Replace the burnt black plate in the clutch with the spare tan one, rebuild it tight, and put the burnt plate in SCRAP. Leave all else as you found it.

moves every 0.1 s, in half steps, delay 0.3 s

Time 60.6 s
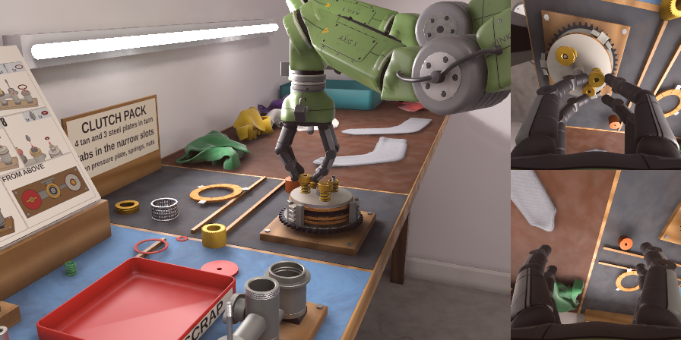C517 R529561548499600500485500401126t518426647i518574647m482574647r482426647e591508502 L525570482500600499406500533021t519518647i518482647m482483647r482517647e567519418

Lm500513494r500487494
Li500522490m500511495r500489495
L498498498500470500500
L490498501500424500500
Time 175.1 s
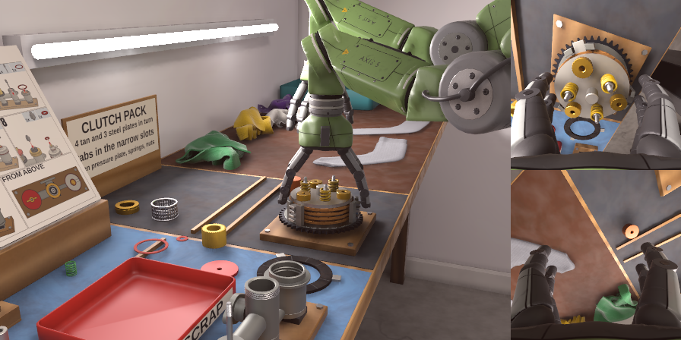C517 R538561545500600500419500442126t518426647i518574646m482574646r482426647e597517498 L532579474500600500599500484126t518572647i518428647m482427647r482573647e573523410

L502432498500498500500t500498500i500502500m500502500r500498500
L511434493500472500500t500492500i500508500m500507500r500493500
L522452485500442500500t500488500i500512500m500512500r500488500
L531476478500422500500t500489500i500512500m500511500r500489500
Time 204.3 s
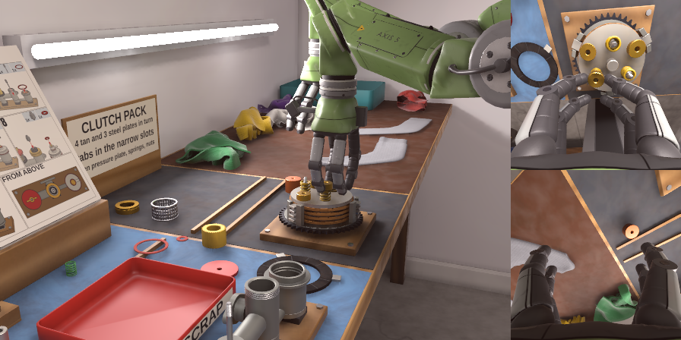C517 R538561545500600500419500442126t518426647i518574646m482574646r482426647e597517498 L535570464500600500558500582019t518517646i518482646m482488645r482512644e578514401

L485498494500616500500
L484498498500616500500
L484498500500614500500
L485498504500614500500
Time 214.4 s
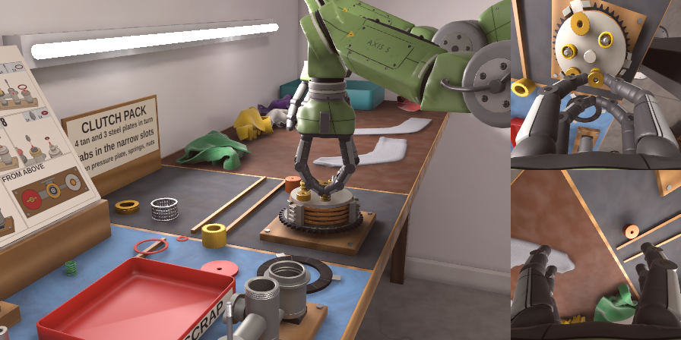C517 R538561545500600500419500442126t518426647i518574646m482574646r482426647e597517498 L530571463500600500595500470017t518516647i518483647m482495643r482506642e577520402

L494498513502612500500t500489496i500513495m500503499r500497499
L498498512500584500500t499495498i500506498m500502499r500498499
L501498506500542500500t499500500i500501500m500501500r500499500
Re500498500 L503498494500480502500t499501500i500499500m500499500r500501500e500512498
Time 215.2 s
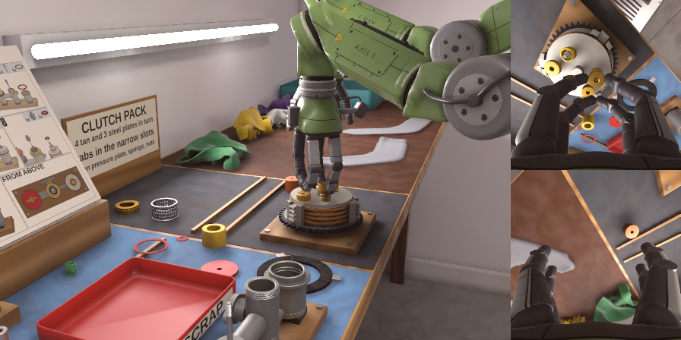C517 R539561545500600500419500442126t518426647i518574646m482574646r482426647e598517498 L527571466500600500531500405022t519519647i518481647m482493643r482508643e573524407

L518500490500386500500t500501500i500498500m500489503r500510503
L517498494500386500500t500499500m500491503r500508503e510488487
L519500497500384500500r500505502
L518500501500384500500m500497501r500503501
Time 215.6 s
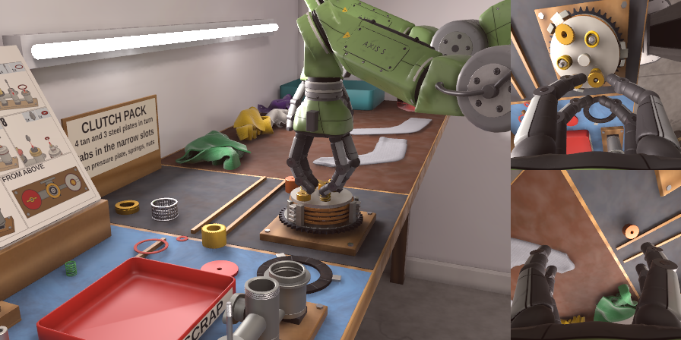C517 R539561545500600500419500442126t518426647i518574646m482574646r482426647e598517498 L530571463500600500594500466029t519523647i518478646m482484645r482516645e576520403

L518500503500386500500t500498500i500502500m500501500r500499500
L515498506500386500500t500494500i500505500m500505500r500495500
L515498510500388500500i500505500e502486500
L511498508500418500500t500499500i500505500m500505500r500495500
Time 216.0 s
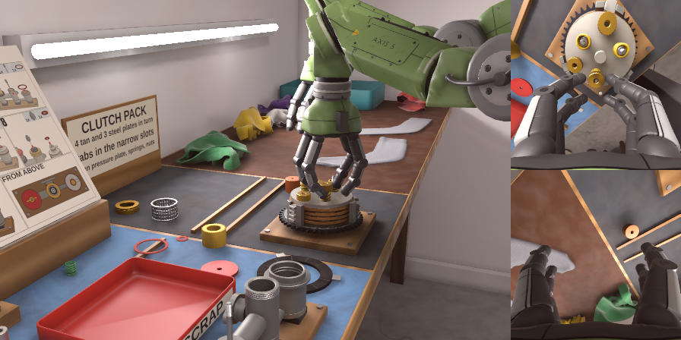C517 R538561545500600500419500442126t518426647i518574646m482574646r482426647e597517498 L533571463500600500593500537028t519522647i518478647m482479647r482521647e578517401

L506500503500454500500t500493497i500510497m500508497r500492497
L502500500t500485493i500522490m500519491r500481491
Lt500482492i500525488m500522489r500479489
L502498498t500489496i500515494m500506497r500494497
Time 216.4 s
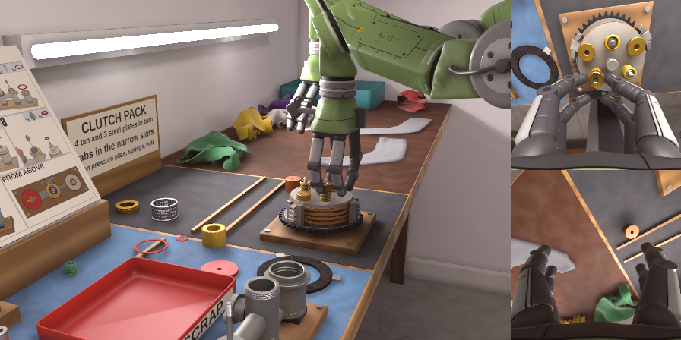C517 R538561545500600500419500442126t518426647i518574646m482574646r482426647e597517498 L535571465500600500550500587021t519519647i518481647m482485647r482515646e578514401

Lt500491497i500513495m500502500r500498500
Lm500502499
L499498494500536502500r500497499
L493498489502580500500
L490498488502608500500
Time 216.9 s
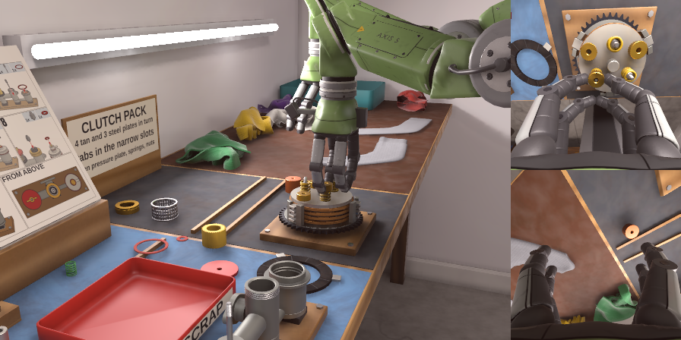C517 R538561545500600500419500442126t518426647i518574646m482574646r482426647e598517498 L535571465500600500546500589018t519517646i518483646m482494643r482507643e578514401

L487498490500614500500t499488495i500517493m500505497r500495497
L487500490498616502500t499486494i500519492m500508496r500492496
L485498490500616500500t498485494i500521491m500511495r500490495
L484498496500616500500t499489496i500515494m500505498r500496498
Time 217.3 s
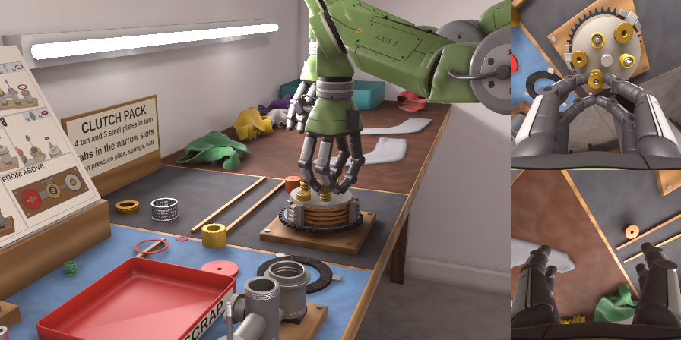C517 R538561545500600500419500442126t518426647i518574646m482574646r482426647e598517498 L533571464500600501587500550018t520517646i518483646m482494643r482507643e578516401

L484500502500616500500i500516494r500495498
L485498506500616500500t499486494i500519492m500508496r500492496
L486498510500616500500t499484493i501523490m500511495r500489495
L489500508500616502500t499482492i501524489m500513493r500487493
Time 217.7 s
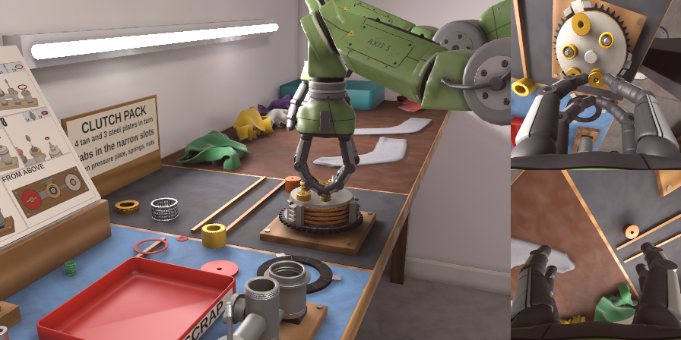C517 R539561545500600500419500442126t518426647i518574646m482574646r482426647e598517498 L530571463500600500596500471018t519517646i518483646m482494642r482506642e577519402

L489498507500612502500t498481491i501525488m500515492r500485492
L489498505500584500500t498480491i501525488m500516492r500484492
L492498501500548500500t498481491i501525488m500515492
Li501525488r500485492
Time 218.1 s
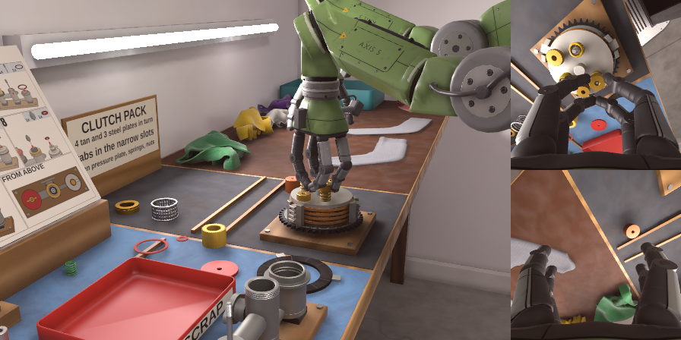C517 R539561545500600500419500442126t518426647i518574646m482574646r482426647e598517498 L528571466500600500543500410016t520517646i518485645m482495642r482506642e574522405

L492498497500506502500i501525488
Lt497482492i502524488m500514492r500486492
Li502524489r500486493
L498500498500500500500i502524489m500514493
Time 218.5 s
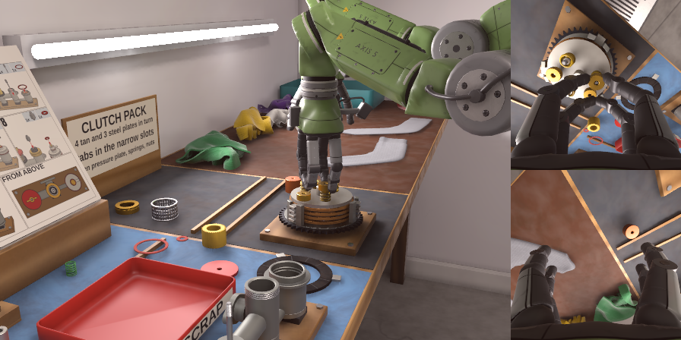C517 R539561545500600500419500442126t518426647i518574646m482574646r482426647e598517498 L528571467501600500514500401016t521516646i518485646m482495642r482506642e573523407

Li502524489
Li502524489
Li502523489
Lt499484493i502522490m500513493r500487493
L490498497t500492497i501511496m500506497r500494497
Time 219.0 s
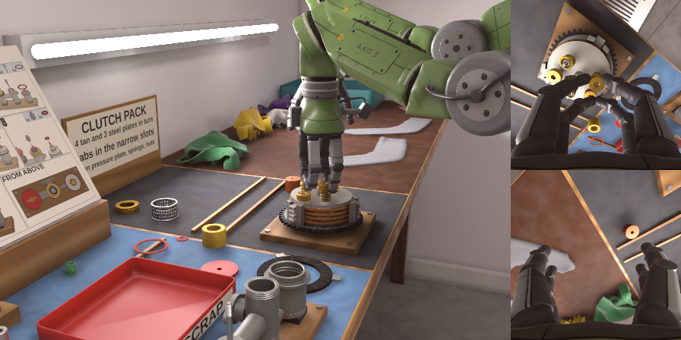C517 R539561545500600500419500442126t518426647i518574646m482574646r482426647e597517498 L528571467501600500513500401014t519515646i518485645m482495642r482506642e573523407

L486496496t500501500i500499500m500500501r500500501
L487496494500498502500t500501500i500499500m500498500r500502500
Lt499501500i500499500m500498500r500502500
Lt500501499i500500499m500498499r500502499
Lt500502500i500499500m500497500r500503500
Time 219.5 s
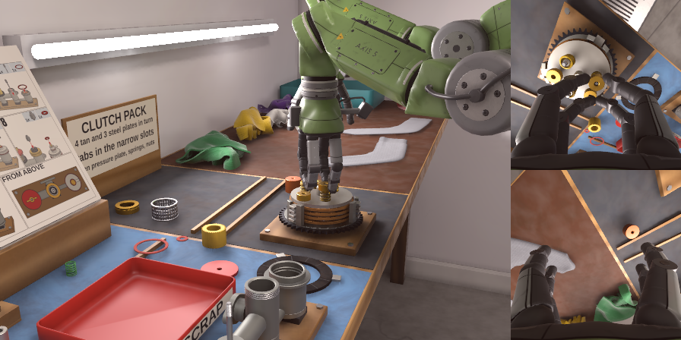C517 R539561545500600500419500442126t518426647i518574646m482574646r482426647e597517498 L527570466501600500513500401020t520518647i518482646m482493643r482507643e573523407

Lt499507500i500493500m500488502r500512502
Li500492500m500486503r500513503
Lt499504500i500495500m500488503r500512503
Lm500493502r500507502
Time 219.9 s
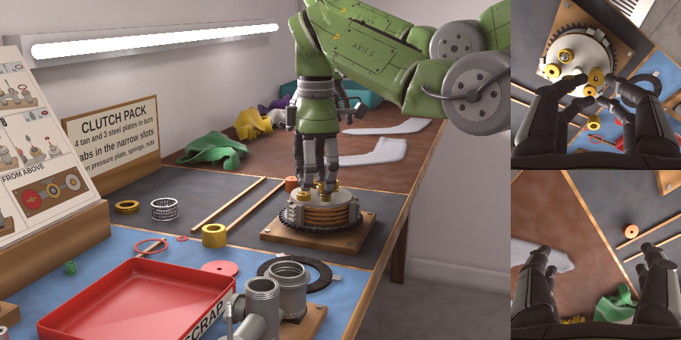C517 R538561545500600500419500442126t518426647i518574646m482574646r482426647e597517498 L526571466501600500513500401023t519520646i518481646m482490643r482510643e573523407

Lm500496501r500504501
hold
L500488500
L500470498
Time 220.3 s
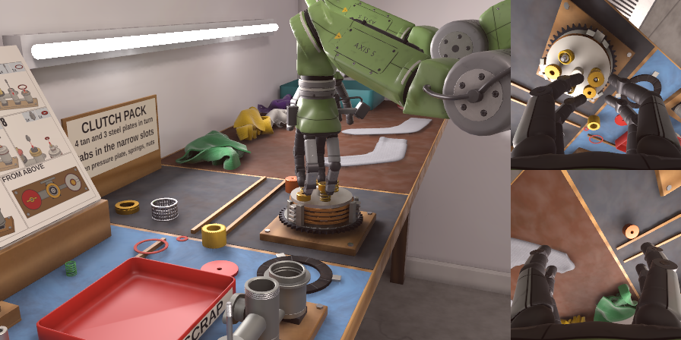C517 R538561545500600500419500442126t518426647i518574646m482574646r482426647e598517498 L527570466500600500513500401035t518525646i518475646m482477646r482523646e573523407

L492462497500486500500
L480468497500464500500
L472480496500450500500
L470490496500448500500
L474496496500454500500
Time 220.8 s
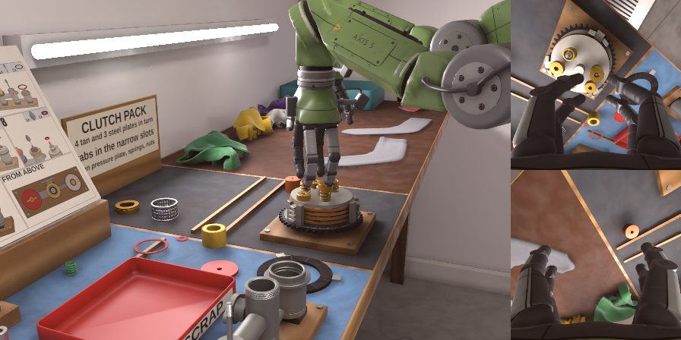C517 R539561545500600500419500442126t518426647i518574646m482574646r482426647e598517498 L526566466500600500517500401035t518525646i518475646m482476646r482524646e572520407

L480498497500464502500
L488498496500478502500
L496500497
hold
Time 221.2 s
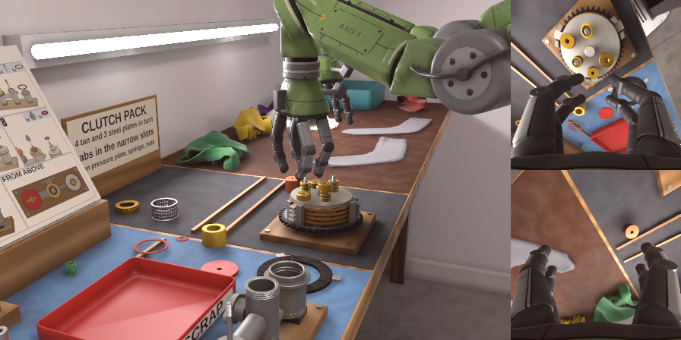C517 R538561545500600500419500442126t518426647i518574646m482574646r482426647e598517498 L520563466501600500550500413035t518525646i518475646m482476646r482524646e569517409

hold
L502500498
L504512499
L504528499
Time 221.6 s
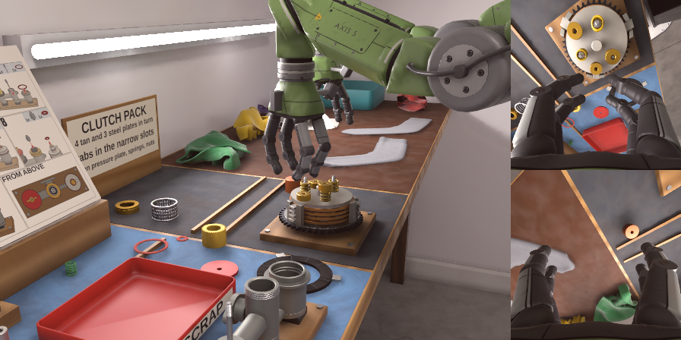C517 R539561545500600500419500442126t518426647i518574646m482574646r482426647e598517498 L518563466500600500558500419035t518525646i518475646m482476646r482524646e569516410

L504540499
L502544498t500498500i500502500m500502500r500498500
L502540498t500492500i500507500m500507500r500493500
L500530498t500494500i500505500m500504500r500496500
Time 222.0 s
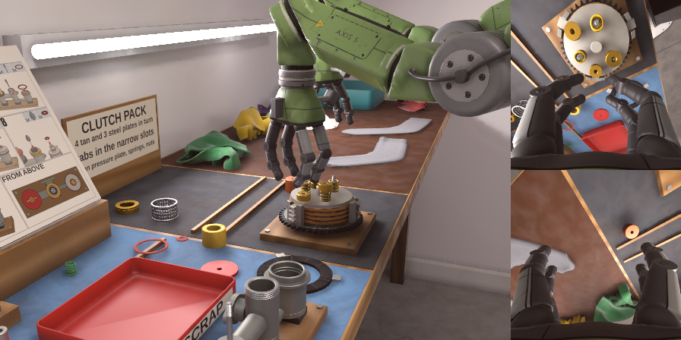C517 R538561545500600500419500442126t518426647i518574646m482574646r482426647e598517498 L518567466500600500558500419035t518525646i518475646m482476646r482524646e569518409

L500514498t500497499i500506499m500506499r500494499
L502504498t500499500i500501500m500501500r500499500
Lt500496501i500503501m500504501r500496501
Lt500497501i500503501m500503501r500497501
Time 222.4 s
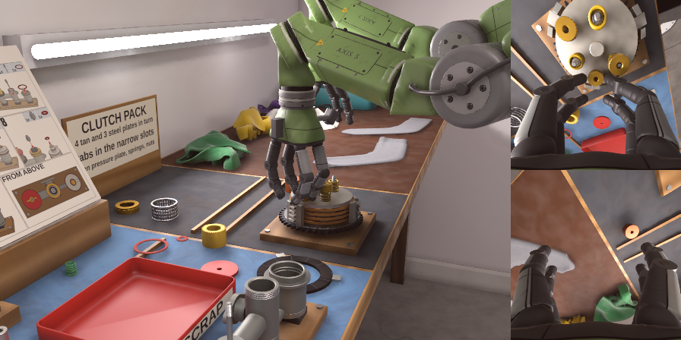C517 R538561545500600500419500442126t518426647i518574646m482574646r482426647e598517498 L518575466500600500558500419023t518519646i518480646m482481646r482519646e570521409

Lt500499500i500500501m500501500r500499500
Lt500496498i500507498m500505498r500495498
Lt500491496i500513495m500511495r500489495
L500500498t500489495i500517493m500514494r500486494
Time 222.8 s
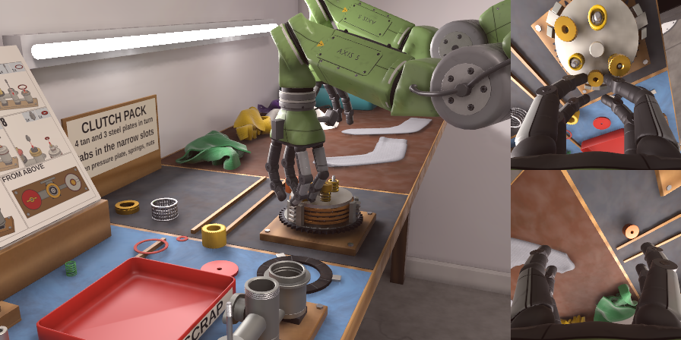C517 R539561545500600500419500442126t518426647i518574646m482574646r482426647e598517498 L518575466500600500558500419021t518518647i518481647m482484647r482516647e570521409

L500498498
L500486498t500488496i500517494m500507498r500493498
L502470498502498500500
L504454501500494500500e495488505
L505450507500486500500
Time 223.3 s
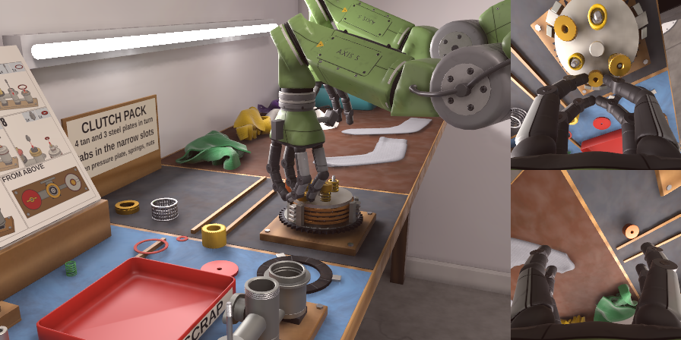C517 R538561545500600500419500442126t518426647i518574646m482574646r482426647e598517498 L518575466500600500558500419018t518516646i518482646m482494642r482506642e570521409

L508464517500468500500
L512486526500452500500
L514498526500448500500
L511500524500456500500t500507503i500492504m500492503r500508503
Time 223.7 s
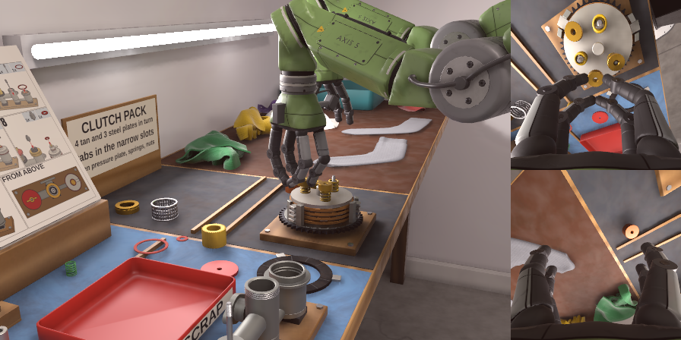C517 R539561545500600500419500442126t518426647i518574646m482574646r482426647e598517498 L519567466500600500562500421018t518516646i518482646m482494643r482506643e569519410

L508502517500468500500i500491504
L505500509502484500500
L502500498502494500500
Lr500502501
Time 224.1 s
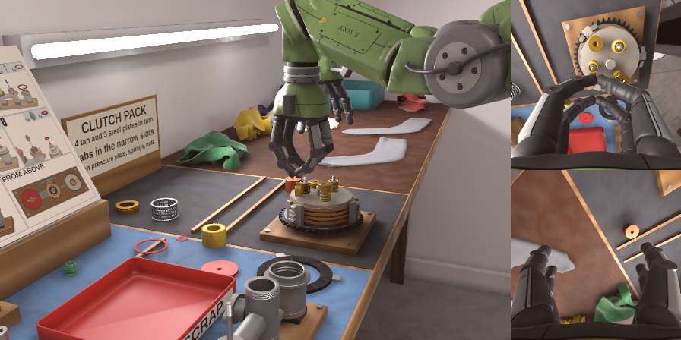C517 R538561545500600500419500442126t518426647i518574646m482574646r482426647e598517498 L521566472500600500584500446000t518508644i518493643m482493644r482507644e568515412

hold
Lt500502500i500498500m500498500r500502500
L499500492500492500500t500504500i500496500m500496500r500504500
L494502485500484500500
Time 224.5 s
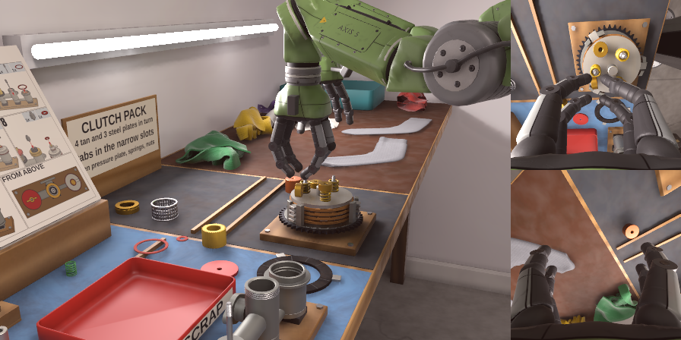C517 R538561545500600500419500442126t518426647i518574646m482574646r482426647e598517498 L521566473500600500588500453012t518514646i518486646m482486646r482514646e568515413

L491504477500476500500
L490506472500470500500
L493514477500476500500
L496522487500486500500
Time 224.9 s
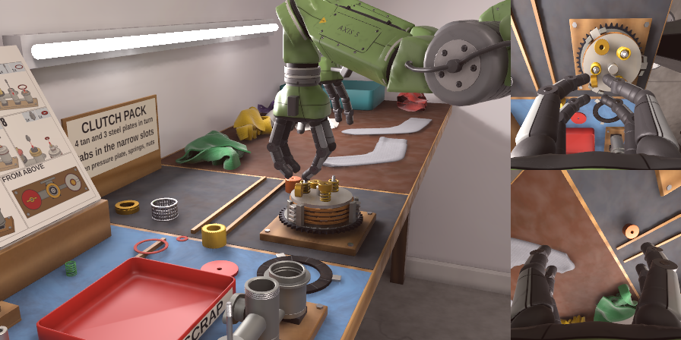C517 R538561545500600500419500442126t518426647i518574646m482574646r482426647e598517498 L521566472500600500591500458018t518517646i518483646m482483646r482517647e569515412

L499524494
L500520498
L502512500
L502506498
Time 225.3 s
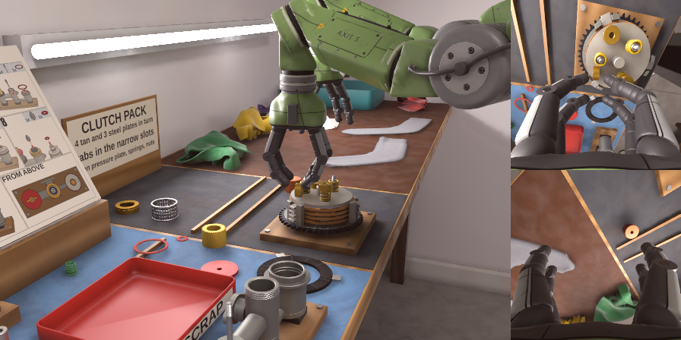C517 R539561545500600500419500442126t518426647i518574646m482574646r482426647e598517498 L519569468500600500596500473020t518518646i518482646m482482646r482518647e569516410

hold
hold
hold
hold
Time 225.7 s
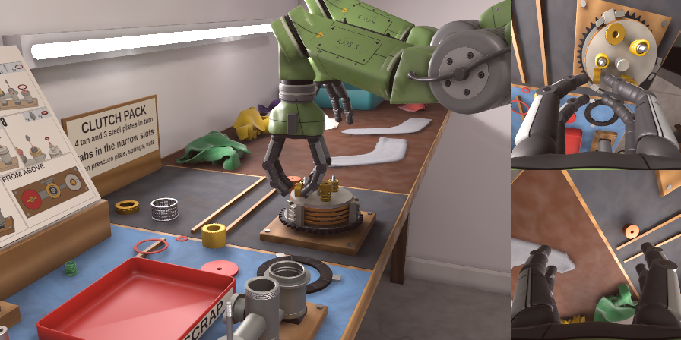C517 R538561545500600500419500442126t518426647i518574646m482574646r482426647e598517498 L519572468500600500596500474020t518518646i518482646m482482646r482518647e569517410

L500502498t500498500i500502500m500502500r500497500
Lt500496500i500504500m500504500r500495500
L502500498t500496500r500495500
Lt500496500i500504500m500504500r500495500
Lt500496500i500504500m500504500r500495500
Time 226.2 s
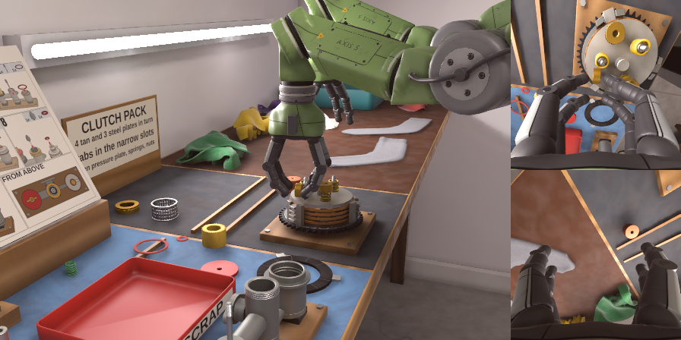C517 R538561545500600500419500442126t518426647i518574646m482574646r482426647e598517498 L519573467500600500596500474018t518517646i518483646m482483646r482517647e569517410

Lt500496500i500504500m500504500r500495500
Lt500501500i500501500m500504500r500495500
Lt500501500i500499500m500504501r500495500
Lm500504501r500495500
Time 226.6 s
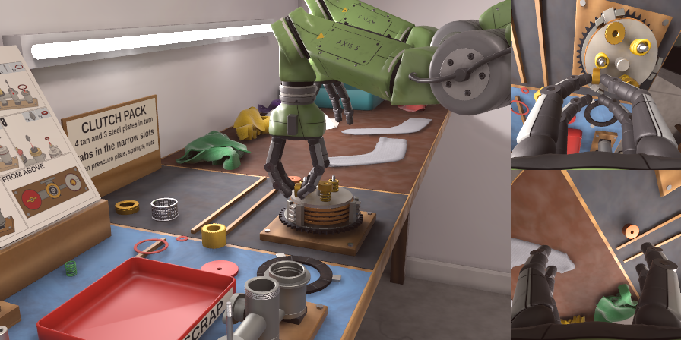C517 R538561545500600500419500442126t518426647i518574646m482574646r482426647e598517498 L519573468500600500596500474009t518512647i518487647m482488646r482511647e569517410

Lm500505500
Lt500497499i500505499m500504498r500496498
Lt500493497i500510496m500509495r500491495
Lt500490496i500515494m500513493r500486493
